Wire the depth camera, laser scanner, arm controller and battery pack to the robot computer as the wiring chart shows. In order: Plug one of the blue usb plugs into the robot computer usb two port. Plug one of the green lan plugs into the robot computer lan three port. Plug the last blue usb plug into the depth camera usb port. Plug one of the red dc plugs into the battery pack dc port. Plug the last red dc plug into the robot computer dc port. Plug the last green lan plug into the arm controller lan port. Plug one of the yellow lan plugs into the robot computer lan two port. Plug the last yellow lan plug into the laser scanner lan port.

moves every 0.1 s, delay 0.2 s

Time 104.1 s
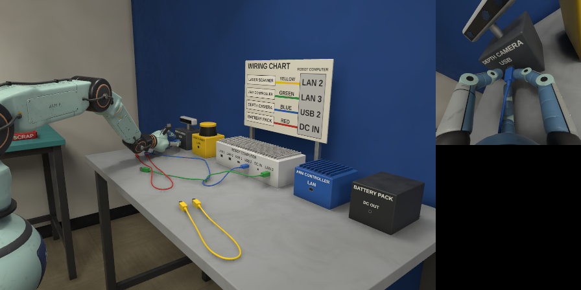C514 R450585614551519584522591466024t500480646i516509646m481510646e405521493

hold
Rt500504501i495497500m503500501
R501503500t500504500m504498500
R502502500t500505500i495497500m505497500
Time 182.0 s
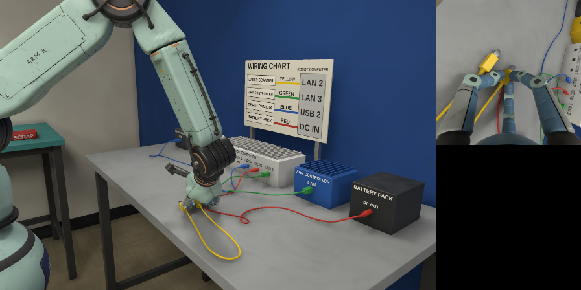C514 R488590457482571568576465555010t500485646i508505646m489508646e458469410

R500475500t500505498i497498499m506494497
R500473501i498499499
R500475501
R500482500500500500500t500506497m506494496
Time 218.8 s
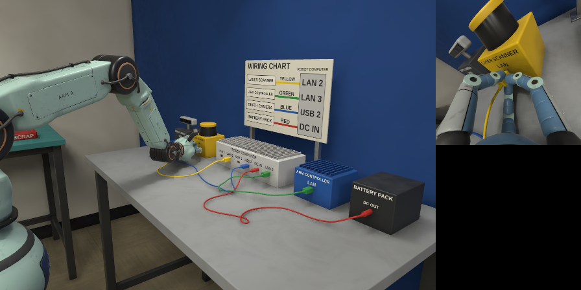C514 R477585580538518591531590469005t500486645i502500642m488507645e432506473

R496501503500505501500t500497499i504502500m497501499
R494501503499507500500
R493500502499508500500m498500500
R493501502499508501500
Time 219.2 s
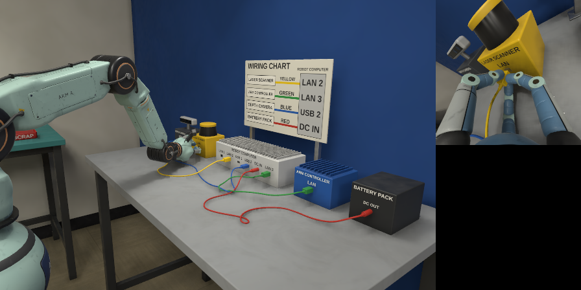C514 R476585581542519589529590468010t500483645i504502642m486509645e430506474

R495501502500507501500t500501500
R496501501500504500500m499501500
hold
Ri498500499m499502500
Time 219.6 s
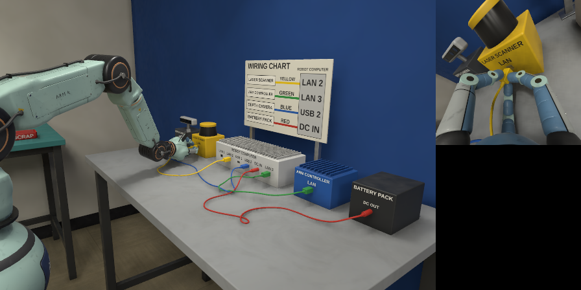C514 R474586581550520584524590464013t500483645i507503643m485509645e425506476

Ri498499499
Rt500502501i505504503m501500502
R500500500
R501500499t500503501m502499501
Rt500498501m504497500
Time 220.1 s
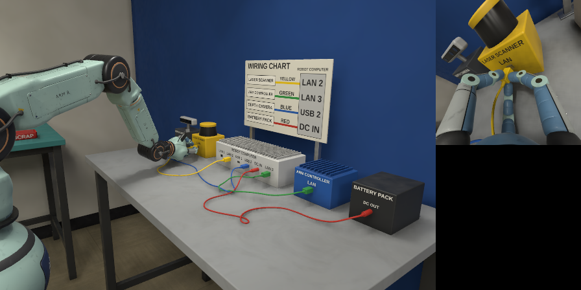C514 R474586581551520584524590464014t500484646i509505645m485509646e425506476

Rt500506497i492495496m510494495
Rt500515492i482490489m519489488
Rt500521488i477486483m524485482
Rt500517490i484490488m519487486
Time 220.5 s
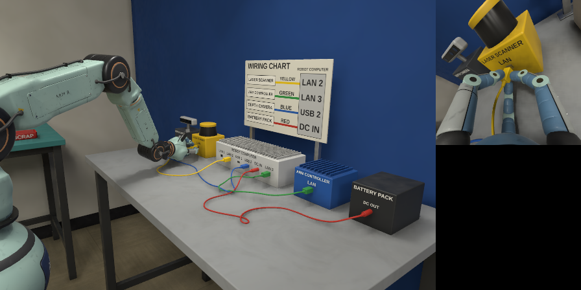C514 R474586581551520584524590464010t500485646i508505644m488508646e425506476

Rt500514493i487492491m514488490
R500500501t500517491i484489488m518485487
R503500502t500519489i482488485m520484484
R506500503i482488486
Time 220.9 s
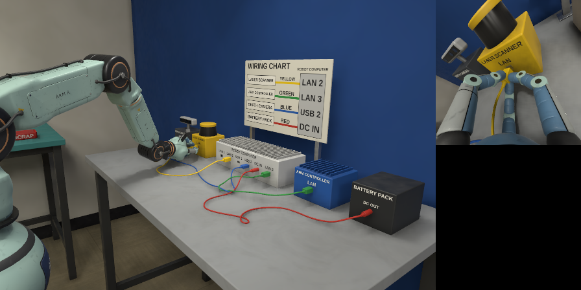C514 R474585581551520584524590464008t500486645i506504644m490508645e425506476

R508500504m520484484
R508500505m519483484
R507500505
R506501505
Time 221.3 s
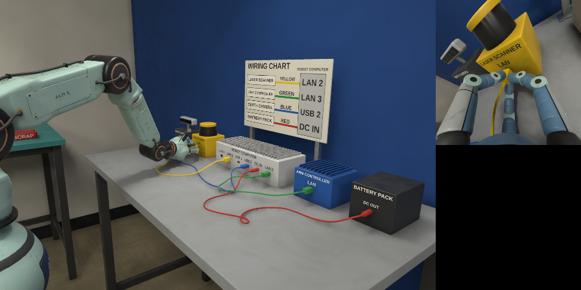C514 R475585581551520584525590464007t500487645i505504643m490508645e425506476

R506501505
hold
R505500505t500518490i485488487m519482484
R506500505
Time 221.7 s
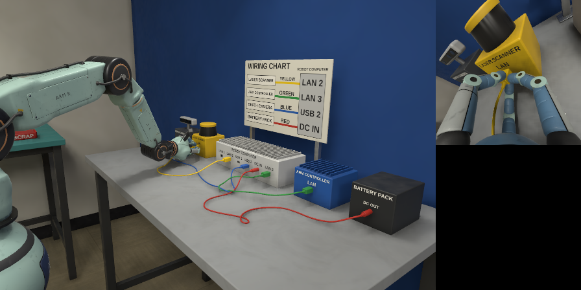C514 R476585582551520584525590464006t500487645i505504643m490508645e426507476

hold
Ri486488489m518481485
R505500506
R506500506
Ri483489487m522486484
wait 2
R499501502i486489489m520483484
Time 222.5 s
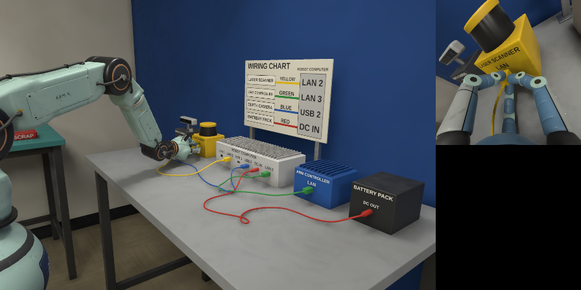C514 R477585582551520584525590464005t500487645i503504642m490509645e426507476

R498501502
R497501502
R496501501
hold
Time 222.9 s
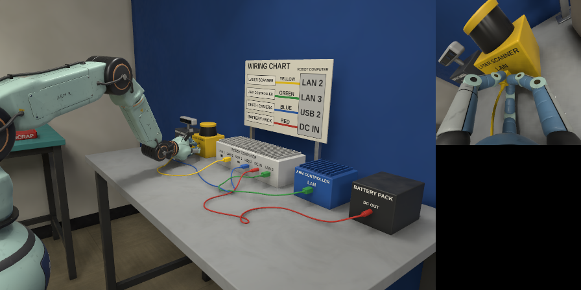C514 R477585582551520584524590464005t500487645i503504642m491510645e426507476

Rm519482484
hold
hold
R499500500500500500500
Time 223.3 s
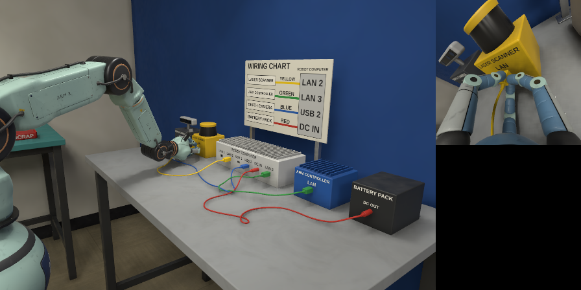C514 R477585582551520584524590464005t500487645i503504642m491510645e426507476

hold
Rm518481484
hold
R500500500500500500500
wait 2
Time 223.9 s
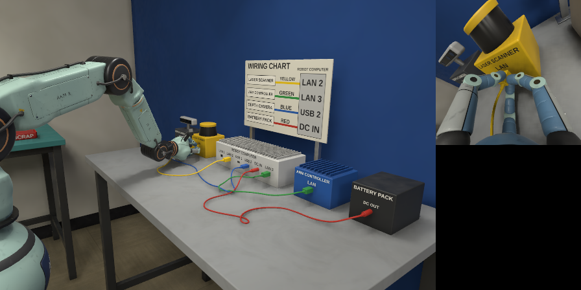C514 R477585581552519583524590464004t500487645i502503642m491509645e426507476

hold
R499500500t500513493i490493492m514487489
R497500500500499500500t500504498i497498498m504496497
R496501500t500499500i501501500m499501500
R497501500499499500500t500497500i503502500m497501500
Rt500496500i504502500m496501500
R499500500
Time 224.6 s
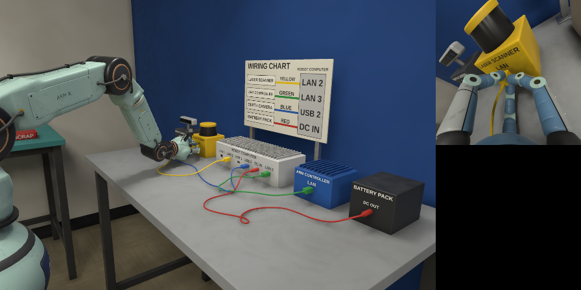C514 R477585581551519584525590464007t500485645i503504642m490511645e426507476

hold
Rt500501500m498501500
R500500499
R501500495
